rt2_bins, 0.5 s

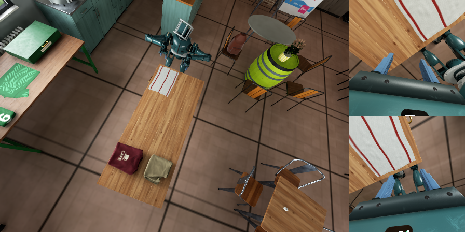R 365 -150 1050, 1 1 -100, -21 -98 -1, 69. L 399 200 1051, 0 0 -100, -79 -62 0, 70. Base. Camera 1833 300 2724, -37 1 -93, -35 93 15

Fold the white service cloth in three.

0 128 128 128 128 128 128 95 128 128 128 128 128 128 93 128 112 128
